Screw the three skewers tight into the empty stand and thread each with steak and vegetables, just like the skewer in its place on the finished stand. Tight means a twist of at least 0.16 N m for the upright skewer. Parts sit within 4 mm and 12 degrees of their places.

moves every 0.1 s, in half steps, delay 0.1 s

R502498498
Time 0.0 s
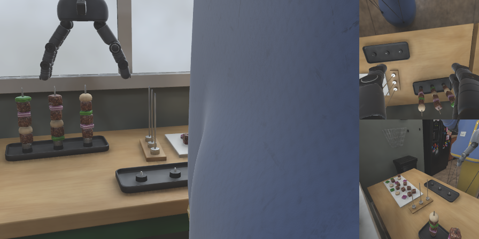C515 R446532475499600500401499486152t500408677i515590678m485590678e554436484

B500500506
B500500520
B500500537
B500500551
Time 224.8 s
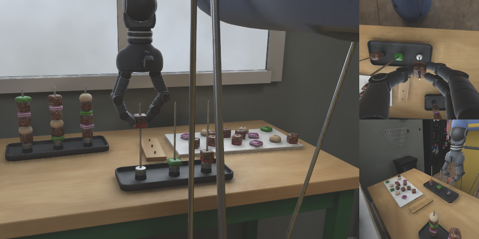C515 R477563481498600506405500470026t500476676i515525678m485524678e565428515

R502544487537500511500
R500546490537500511500e454530482
R500552492532500510500
R501558494520500507500
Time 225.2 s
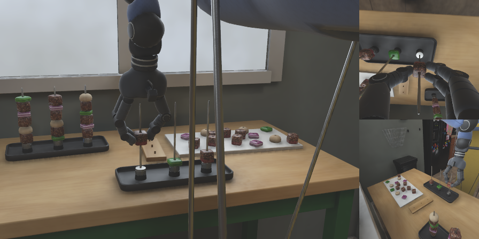C515 R477574480490595531405499470026t500476676i515525678m485525678e556435511

R499562496t500505499m500495499
R502550498t500502500i500498500m500498500
R500530498t500499500i500501500m500501500e497520494
R499512496t500498500i500503500m500502500
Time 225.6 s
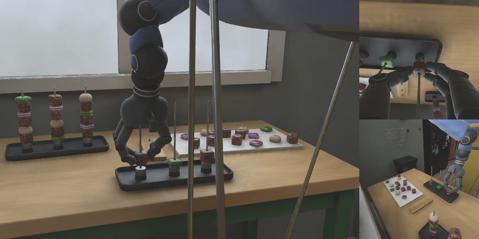C515 R478586480488593536405500470027t500475677i515525678m485525678e554444509

Rt500497500i500504500m500504500
Rt500496500i500505500m500505500
R500498498t500496500i500503500m500503500
Rt500497500m500502500
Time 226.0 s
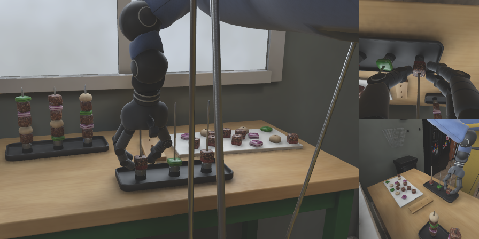C515 R477587480488593536405499470035t500471677i515529678m485529678e554444509

R500496498t500498500i500501500
R499480496
R501460494
R499434496
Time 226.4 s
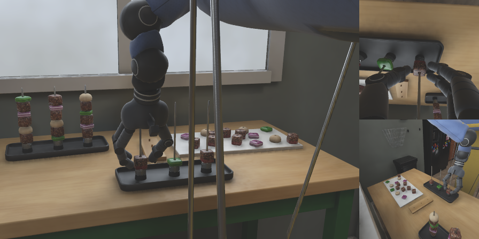C515 R478584480488593536405499470039t500469677i515530678m485530678e555441510

R497418505495500497500e513438516
R488426533476502490500e551454525
R480444559454502484500e579480528
R497464582451510487500e582490525
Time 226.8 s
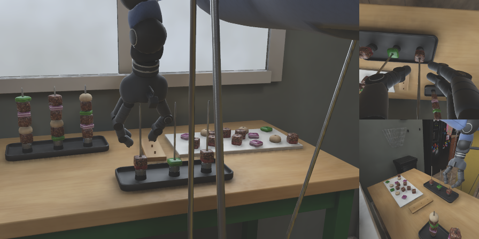C515 R476568486494598520404500470039t500468677i515530678m485530678e564432515

R522484598460520491500i500499500e577496520
R547502601475528497500e576510516
R565510596490534500500t500501500m500499500e584514515
R574518592498538500500e581516511
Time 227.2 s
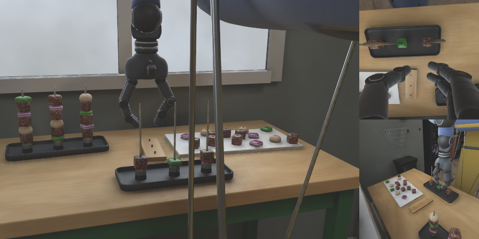C515 R483568504499600500401499486039t500469677i515530678m485530678e581432518

R576520590502538500500e579518508
R577520587502536500500e572516505
R579520585502536500500i500499500m500499500e572514503
R572520580500534500500e561516501
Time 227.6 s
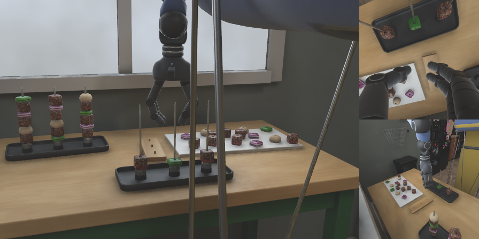C515 R500572524499600500401499515037t500469677i515530678m485529678e598435520

R565524573500532500500e549518499
R544528551502522500500e528522497
R523532524502512500500
R505528507
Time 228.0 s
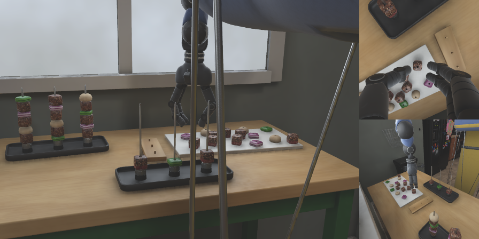C515 R513579539499600500406499534037t500469677i515529678m485529678e605439519

R498518500
R497508496
R499504496
hold
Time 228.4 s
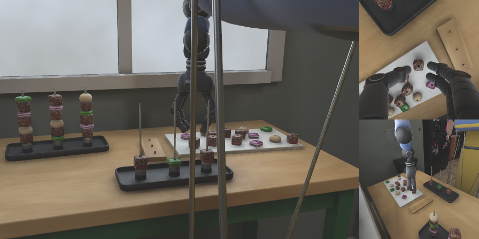C515 R513583539500600500406499535037t500469677i515529678m485529678e605441519

hold
R499498496
hold
hold
R500504498500498500500
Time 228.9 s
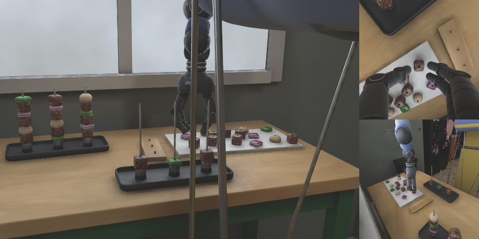C515 R513584539500600501406499535037t500469677i515529678m485529678e605441519

R502516498500494500500
R502528498500494500500
R500534498
R500530498
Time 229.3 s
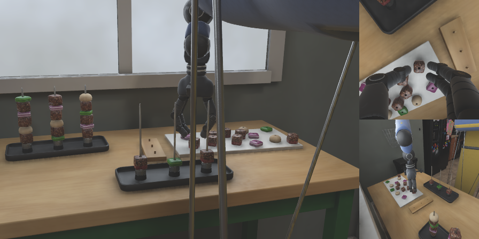C515 R513588539499600500405499532037t500469677i515529678m485529678e603445518

R500520498
R500510498502500500500
R502504498t500502500i500499500m500498500
R502502498t500506500i500496500m500495500
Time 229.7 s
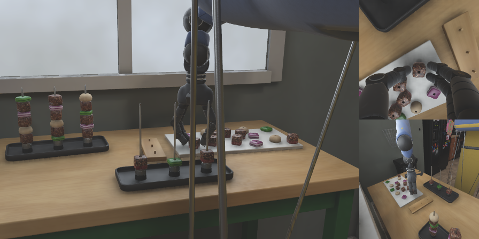C515 R513593539500600501405500532036t500469677i515529678m485529678e602447518

Rm500495500
Rt500506500i500496500m500495500
Rt500501500i500496500m500499500
Rt500502499i500499500
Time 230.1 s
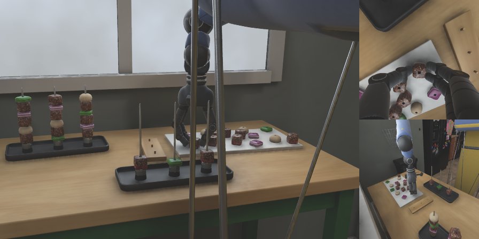C515 R514593539500600501405499532028t500474677i515525678m485525678e603448518

Rt500505498i500498499m500497499
Rt500508497i500496499m500494498
R500496498t500509497i500495498m500493498
R500492498e494494501
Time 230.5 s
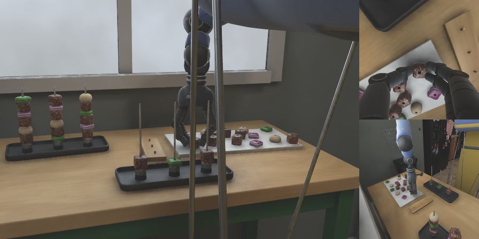C515 R514593539500600501405499532027t500475676i515525678m485525678e603448518

R499480496i500494498
R497468496
R496448491500496500500
R492428481500492500500
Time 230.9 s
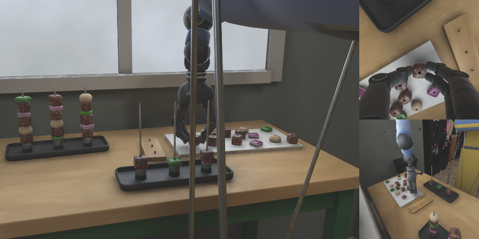C515 R513589539500600501405499532026t500476676i515525678m485524678e604443519

R484418460500486500500e504450509
R476418439500478500500
R474416428500474498500
R474414426498472498500
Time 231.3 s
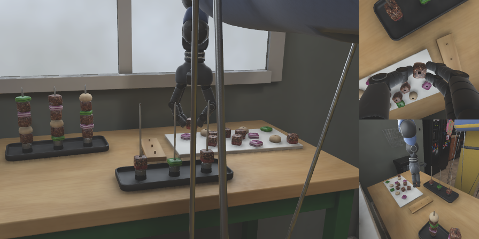C515 R510572529499600502402498519026t500476676i515525678m485524678e605432520

R476414425498472498500
R478416427498472498500e482452503
R475420423498472498500e476450502
R471426420500472498500e469454500
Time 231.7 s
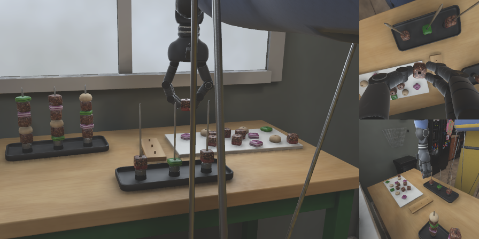C515 R505553514499600501400499498026t500476676i515525678m485524678e603420521

R471444422500472498500e464468501
R475462429498474498500e467478500
R481482443498478498500
R484490460498484498500
